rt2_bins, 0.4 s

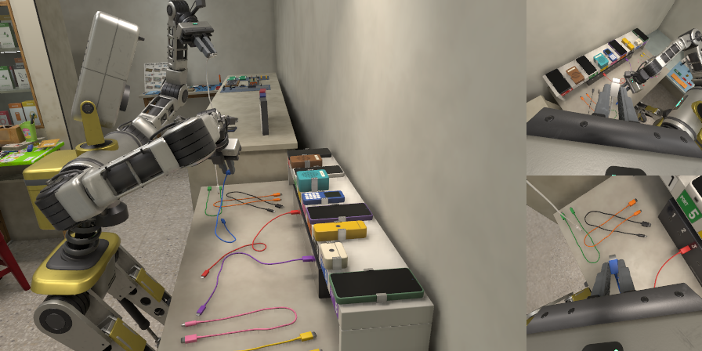R 355 167 193, 13 49 -86, 96 -26 0, 15. L 317 330 534, 51 -57 -65, -75 -67 -1, 15. Base. Camera 472 -953 610, -1 93 -37, 100 -1 -6

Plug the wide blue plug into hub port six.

0 156 87 129 127 129 71 255 128 128 128 128 128 128 255 128 128 128
